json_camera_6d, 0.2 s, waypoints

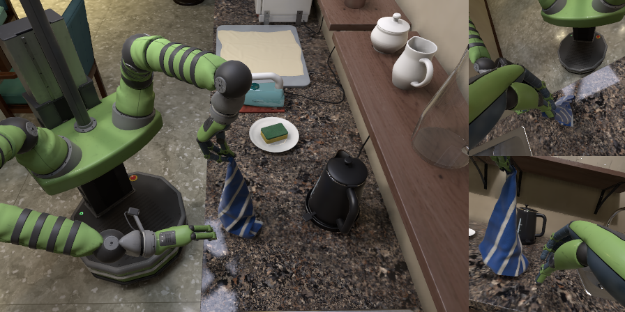R -91 225 946, 49 24 84, 86 -26 -43, 30, tips 14 18 147, 23 64 144, 6 64 144. L -12 -4 893, 40 59 71, 92 -30 -27, 0, tips 15 -35 146, 24 -48 144, 7 -49 144. Camera 991, 1 -65 -76
{"right": {"position": [-0.091, 0.225, 0.946], "rotation": [-0.115, -0.933, 0.340, 0.864, -0.263, -0.430], "gripper": 0.030, "thumb": [0.014, 0.018, 0.147], "index": [0.023, 0.064, 0.144], "middle": [0.006, 0.064, 0.144]}, "left": {"position": [-0.012, -0.004, 0.893], "rotation": [-0.055, -0.754, 0.655, 0.916, -0.299, -0.267], "gripper": 0.000, "thumb": [0.015, -0.035, 0.146], "index": [0.024, -0.048, 0.144], "middle": [0.007, -0.049, 0.144]}}

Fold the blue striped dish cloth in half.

{"right": {"position": [-0.099, 0.218, 0.948], "rotation": [0.049, -0.969, 0.243, 0.836, -0.093, -0.541], "gripper": 0.030, "thumb": [0.014, 0.018, 0.147], "index": [0.023, 0.064, 0.144], "middle": [0.006, 0.063, 0.144]}, "left": {"position": [-0.008, -0.033, 0.886], "rotation": [-0.090, -0.752, 0.653, 0.923, -0.310, -0.230], "gripper": 0.000, "thumb": [0.015, -0.042, 0.145], "index": [0.022, -0.042, 0.142], "middle": [0.006, -0.045, 0.142]}}
